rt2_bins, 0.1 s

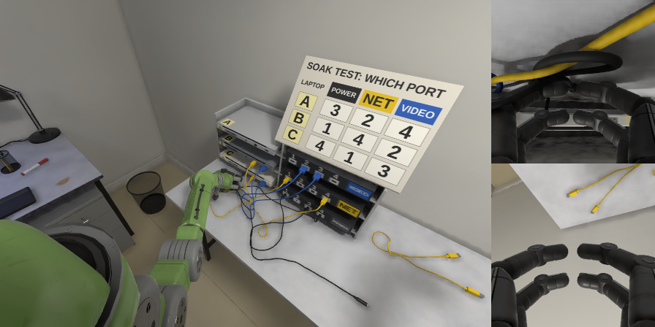R 506 -430 1101, 50 -35 -79, 57 82 0, 8, tips 18 -12 131, 18 12 131, -18 12 130, -18 -13 131. L 730 384 816, 78 -9 -62, 12 99 0, 7, tips 18 10 131, 18 -13 130, -18 -11 131, -18 8 130. Base. Head 25 41. Camera 108 35 1537, 68 32 -66, 42 -91 0

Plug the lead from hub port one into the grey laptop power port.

0 128 128 128 128 128 128 238 128 128 128 128 128 128 128 128 128 128 128 128 128 128 128 128 128 128 246 128 131 128 128 128 128 128 129 129 128 127 128 128 128 128 128 128
